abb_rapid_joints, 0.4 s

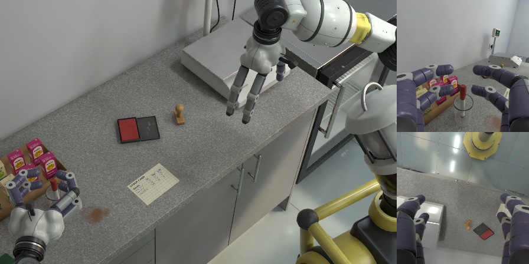R joints 111 10 -79 75 -73 108 133, 675 0 1185, 0 0 -100, -46 89 0, 202, tips 29 -117 235, 29 116 235, -29 116 235, -29 -116 235. L joints -7 60 30 100 -56 45 -144, 737 698 1092, 84 -55 -2, -55 -84 0, 46, tips 29 36 210, 29 -36 211, -29 -35 211, -29 35 211. Torso joints 555. Camera -371 905 2553, 54 -36 -76, -50 -86 5
T_ROB_R: MoveAbsJ [111.3,9.7,-79.3,75.1,-72.5,108.4,132.8], vmax, fine, tool0;
T_ROB_R: g_MoveTo 201.7;
T_ROB_R: Set_thumb [29.5,-116.6,234.6];
T_ROB_R: Set_index [29.5,116.4,234.7];
T_ROB_R: Set_middle [-29.5,116.4,234.7];
T_ROB_R: Set_ring [-29.5,-116.4,234.7];
T_ROB_L: MoveAbsJ [-7.1,59.5,29.7,100.2,-56.2,45.1,-144.5], vmax, fine, tool0;
T_ROB_L: g_MoveTo 45.8;
T_ROB_L: Set_thumb [29.5,35.8,210.5];
T_ROB_L: Set_index [29.5,-35.5,211.1];
T_ROB_L: Set_middle [-29.5,-35.5,210.8];
T_ROB_L: Set_ring [-29.5,35.3,210.7];
Set_torso [554.7];

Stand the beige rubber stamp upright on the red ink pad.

T_ROB_R: MoveAbsJ [111.3,9.6,-79.3,75.0,-72.5,108.5,132.8], vmax, fine, tool0;
T_ROB_L: MoveAbsJ [-5.8,68.6,25.4,103.4,-55.7,44.6,-139.5], vmax, fine, tool0;
T_ROB_L: g_MoveTo 45.9;
T_ROB_L: Set_thumb [29.5,36.1,210.5];
T_ROB_L: Set_index [29.5,-35.7,211.0];
T_ROB_L: Set_middle [-29.5,-35.5,210.7];
T_ROB_L: Set_ring [-29.5,34.7,210.7];
